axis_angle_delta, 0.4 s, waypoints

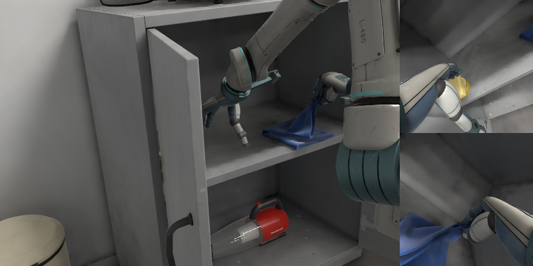R 590 -319 111, 66 -7 -75, 74 -10 66, 1, tips 14 36 123, 21 52 120, 4 51 125, -12 48 120, -28 50 106. L 551 77 116, 0 0 -100, -100 -1 0, 93, tips 15 25 115, 22 -118 109, 4 -120 113, -13 -121 110, -29 -115 88. Camera -177 673 492, 76 -54 -36, -60 -80 -7

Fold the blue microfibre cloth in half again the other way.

right position: -0.8 1.9 -0.5; gripper: 0.0; thumb: 0.3 2.0 -0.8; index: 0.0 -0.7 -0.2; middle: 0.1 -0.8 -0.4; ring: 0.0 0.1 0.0
left position: 0.0 0.0 0.0; thumb: 0.0 0.1 -0.1; index: 0.0 0.0 0.0; middle: 0.0 0.0 0.0; ring: 0.0 -0.1 0.0; little: 0.0 0.0 0.0
